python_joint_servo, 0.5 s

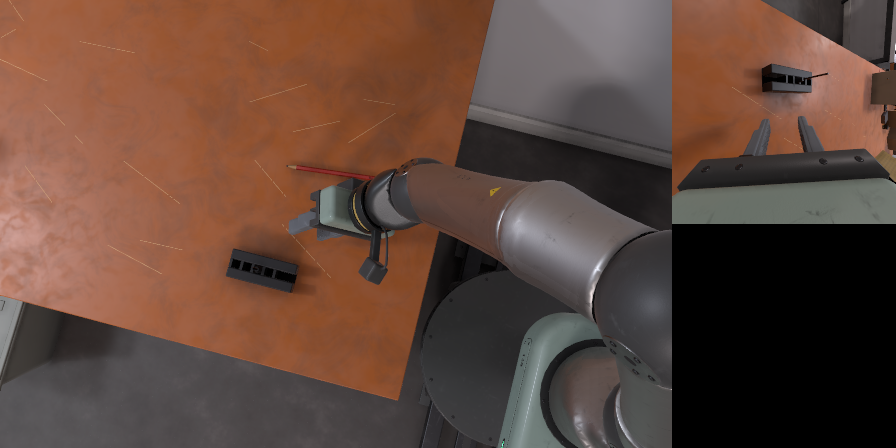R joints 28 26 -2 131 -86 -34 -37, 493 -125 77, 58 29 -76, 78 8 62, 40. Torso joints 451. Camera 428 -53 957, 4 -10 -99, -97 -26 -1
arm.servo_j([0.495, 0.458, -0.038, 2.288, -1.510, -0.591, -0.647])
arm.gripper.move(0.040)
torso.move(0.451)

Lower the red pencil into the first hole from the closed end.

arm.servo_j([0.561, 0.477, -0.098, 2.280, -1.588, -0.595, -1.487])
